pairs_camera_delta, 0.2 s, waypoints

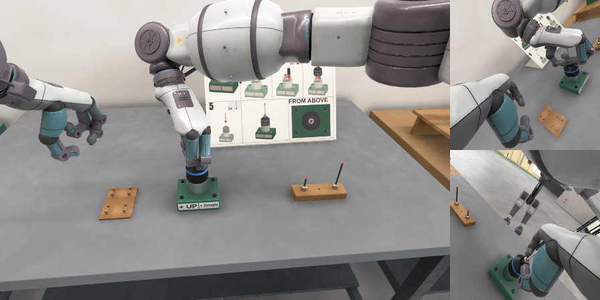R -69 27 608, -2 84 54, 41 50 -76, 10, tips 24 37 133, 26 79 135, 9 55 92. L -293 -2 563, -1 82 58, -34 54 -77, 13, tips 24 -35 133, 26 -82 136, 9 -55 93. Camera 1343, 1 -81 -58

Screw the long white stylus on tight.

R: position x=+2 y=+1 z=-3 rotation rx=+1.3 ry=-23.3 rz=-18.1 grip=+1 thumb thumb_x=+0 thumb_y=+0 thumb_z=+0 index index_x=-1 index_y=+0 index_z=+0 middle middle_x=+0 middle_y=+0 middle_z=+0 | L: position x=+1 y=+0 z=+0 thumb thumb_x=+0 thumb_y=+1 thumb_z=+0 middle middle_x=-1 middle_y=+0 middle_z=+0
